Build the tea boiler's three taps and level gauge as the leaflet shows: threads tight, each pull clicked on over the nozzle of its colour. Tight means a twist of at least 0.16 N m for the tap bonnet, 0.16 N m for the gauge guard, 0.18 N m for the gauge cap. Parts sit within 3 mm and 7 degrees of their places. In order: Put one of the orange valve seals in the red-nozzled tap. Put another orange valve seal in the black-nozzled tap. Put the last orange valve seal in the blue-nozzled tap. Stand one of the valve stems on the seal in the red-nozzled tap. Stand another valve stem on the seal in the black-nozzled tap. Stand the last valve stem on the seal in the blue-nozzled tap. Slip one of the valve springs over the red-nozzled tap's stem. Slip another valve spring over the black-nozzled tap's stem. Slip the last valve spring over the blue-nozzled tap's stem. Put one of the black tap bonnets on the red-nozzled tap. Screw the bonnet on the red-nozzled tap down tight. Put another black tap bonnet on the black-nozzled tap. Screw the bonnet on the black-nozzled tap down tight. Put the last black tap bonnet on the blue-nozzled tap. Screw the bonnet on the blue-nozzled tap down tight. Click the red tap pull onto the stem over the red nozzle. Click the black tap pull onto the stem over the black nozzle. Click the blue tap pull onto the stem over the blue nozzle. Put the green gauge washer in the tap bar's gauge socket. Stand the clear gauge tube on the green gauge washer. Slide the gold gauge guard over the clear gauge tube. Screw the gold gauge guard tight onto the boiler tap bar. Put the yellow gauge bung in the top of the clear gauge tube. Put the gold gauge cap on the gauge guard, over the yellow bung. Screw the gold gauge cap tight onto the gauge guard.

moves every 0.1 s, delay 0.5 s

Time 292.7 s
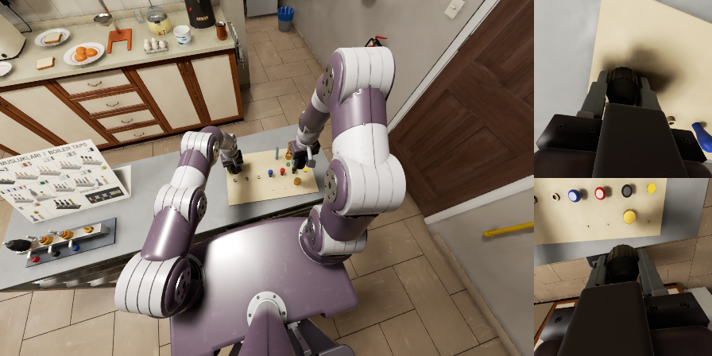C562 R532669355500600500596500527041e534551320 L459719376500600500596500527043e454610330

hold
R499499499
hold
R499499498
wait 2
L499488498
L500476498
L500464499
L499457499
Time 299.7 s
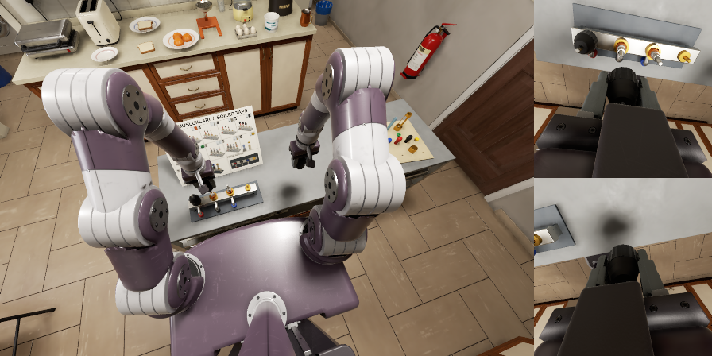C562 R532669355500600500596500527041e534551320 L443669330500600500596500527042e443548303

L500505500
hold
hold
hold
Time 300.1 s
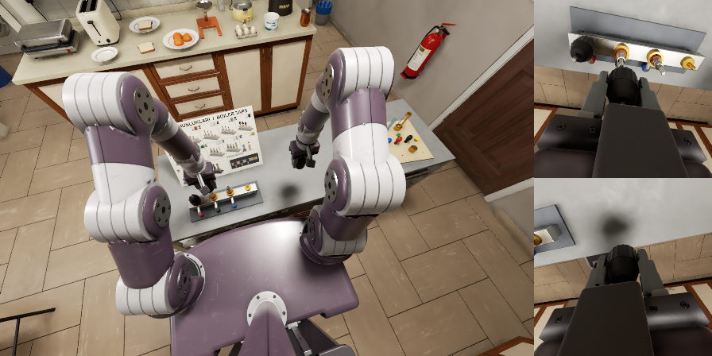C562 R532669355500600500596500527041e534551320 L442676332501600499596500527042e443553308

L499499499
hold
L499499499
L497500498
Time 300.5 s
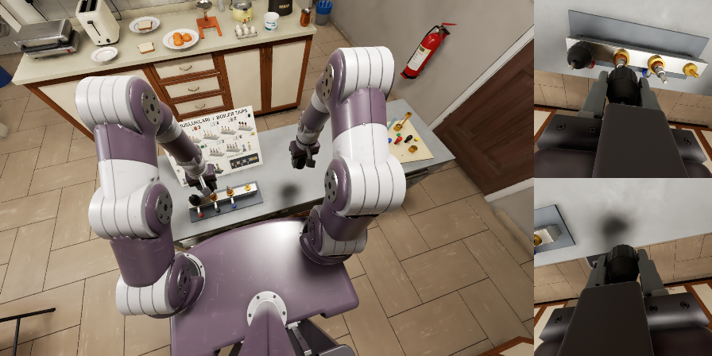C562 R532669355500600500596500527041e534551320 L441679333500600500596500528042e443556310

L496501498
L498502498
L500503499
L500504499
L500504499
L500504499
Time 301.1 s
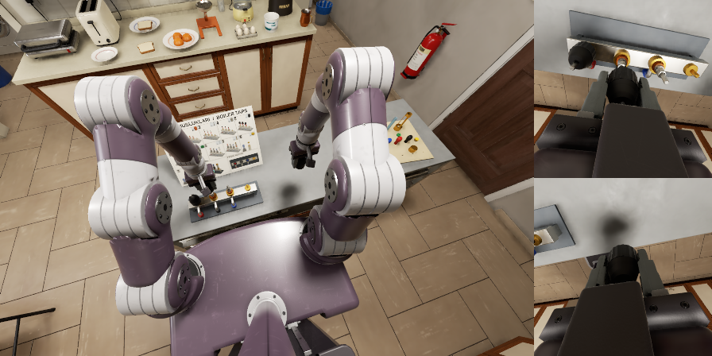C562 R532669355500600500596500527041e534551320 L441679333500600500596500528042e442556310

L500505499
L500505500
L500504500
L500504499
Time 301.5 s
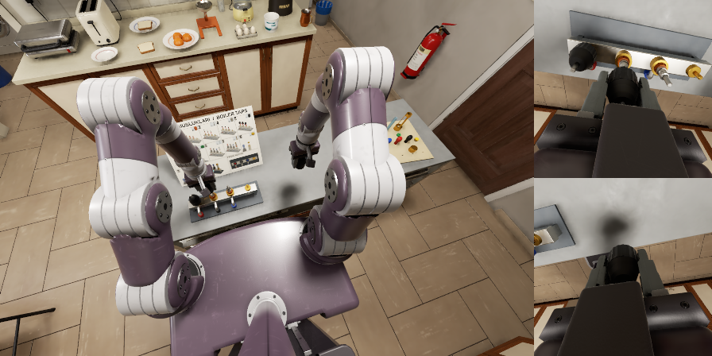C562 R532669355500600500596500527041e534551320 L440681333500600500596500528042e442557312

L500505498
L500505498
L499504499
L499504499
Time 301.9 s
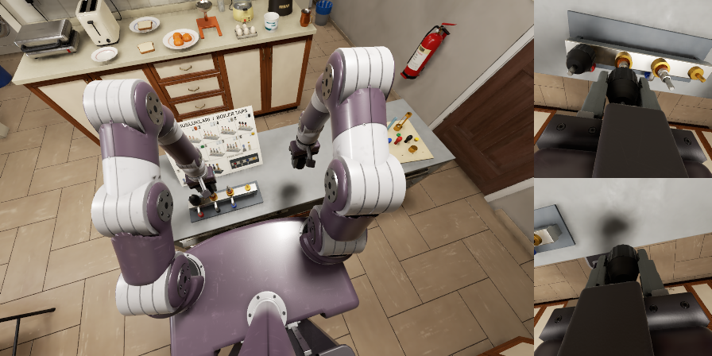C562 R532669355500600500596500527041e534551320 L440684333500600500596500528042e442559313

L500504499
L500505499
L500505499
L500504499
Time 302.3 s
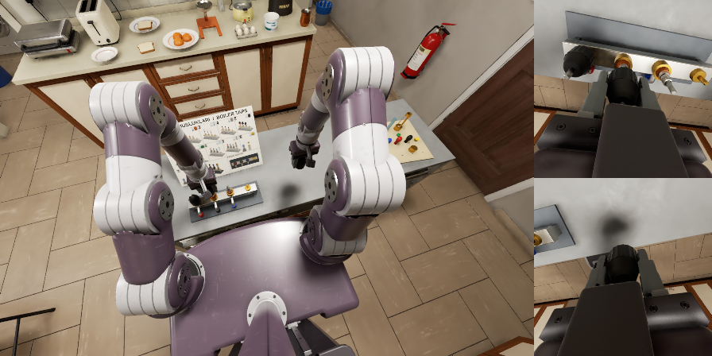C562 R532669355500600500596500527041e534551320 L440686333500600500596500528042e442561314

L500504499
L500504499
L500504499
L500505499
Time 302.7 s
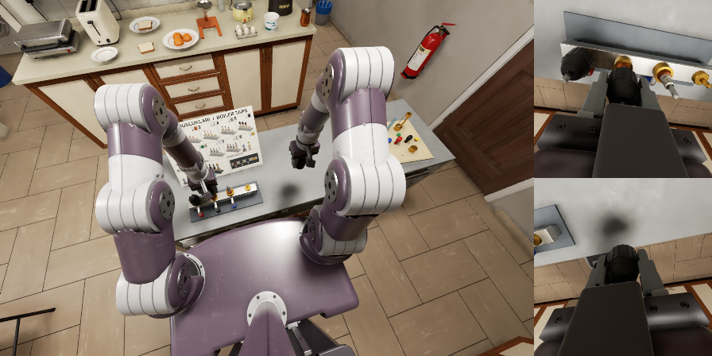C562 R532669355500600500596500527041e534551320 L440688333500600500596500527042e441563316

L500505498
L499504499
L499504499
L500505499
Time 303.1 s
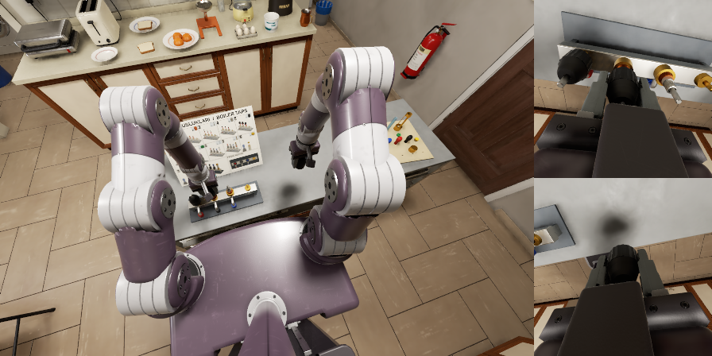C562 R532669355500600500596500527041e534551320 L440691333500600500596500527042e441565317

L500505499
L500504499
L500504498
L500505498
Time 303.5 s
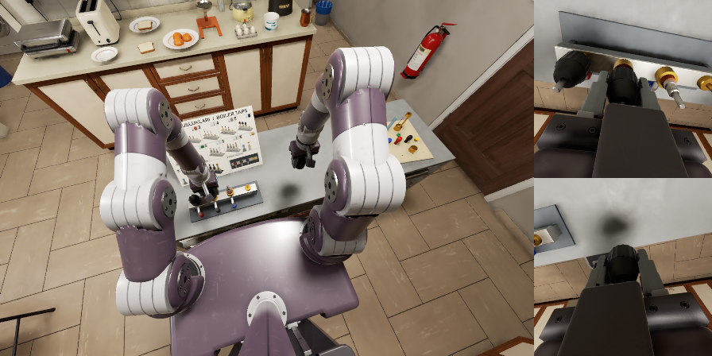C562 R532669355500600500596500527041e534551320 L440693333500600500596500528042e441567318

L500505499
L500504500
L500504499
L500499499
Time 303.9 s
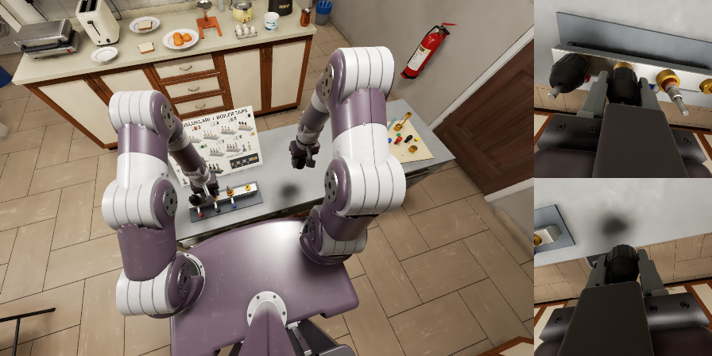C562 R532669355500600500596500527041e534551320 L440695333500600500596500528042e441570319

hold
L499496499
hold
hold
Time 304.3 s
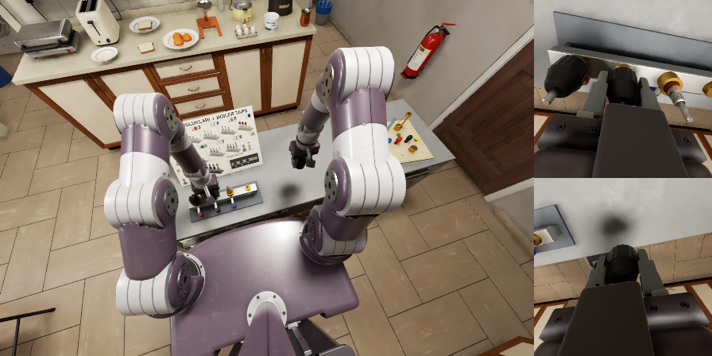C562 R532669355500600500596500527041e534551320 L440698333500600500596500528042e441572321

hold
hold
hold
hold
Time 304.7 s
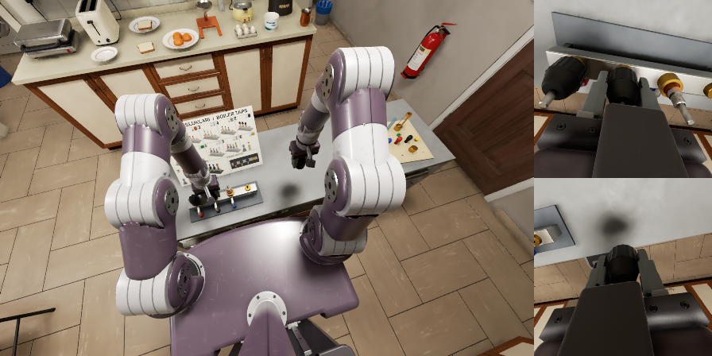C562 R532669355500600500596500527041e534551320 L440698333500600500596500527042e441572320

L500500498
L500501498
L499502499
L499502499
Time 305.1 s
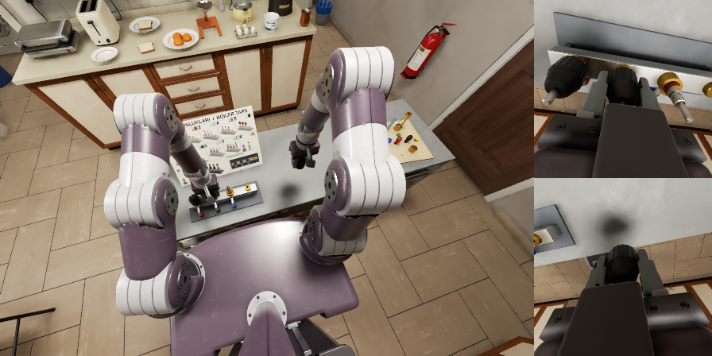C562 R532669355500600500596500527041e534551320 L440698333500600500596500528042e441572321

L499501499
L499501499
L499502499
hold
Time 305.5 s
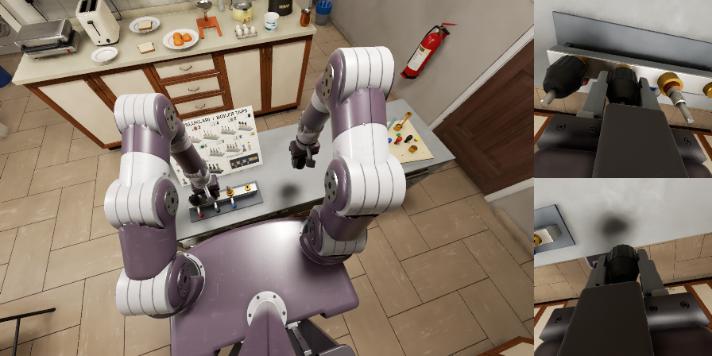C562 R532669355500600500596500527041e534551320 L440698333500600500596500528042e441572321

hold
hold
hold
hold
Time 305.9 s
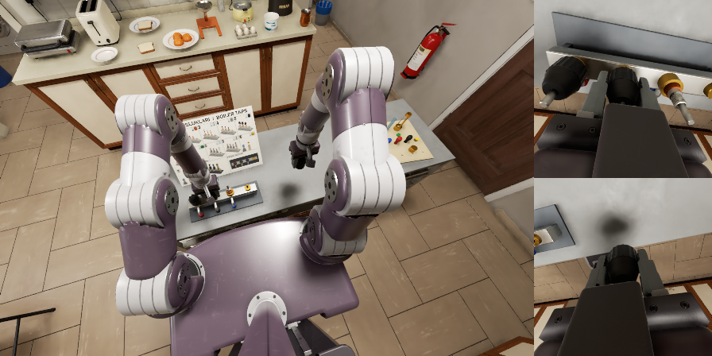C562 R532669355500600500596500527041e534551320 L440699333500600500596500528042e441572321

L499501500
L500502499
hold
L500501498
hold
L500502497
L499502497
L498502497
hold
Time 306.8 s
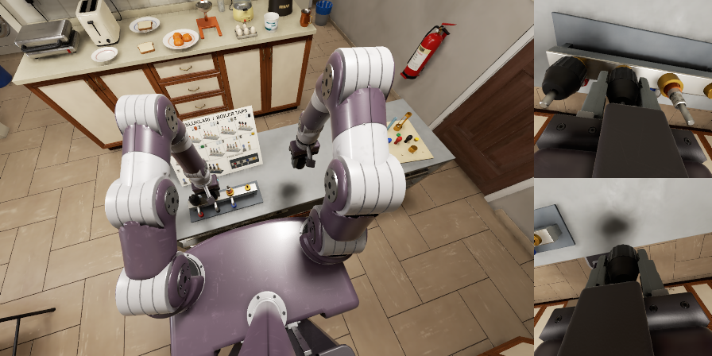C562 R532669355500600500596500527041e534551320 L440699333500600500596500527042e441572321

hold
L497502498
L497502499
hold
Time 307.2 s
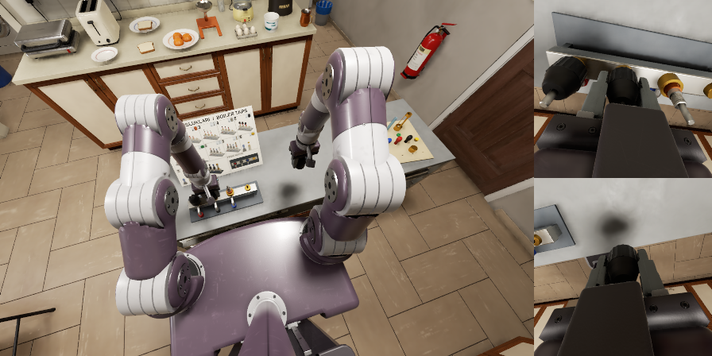C562 R532669355500600500596500527041e534551320 L440699333500600500596500527042e441572321

L497501500
L498502501
hold
L499501501
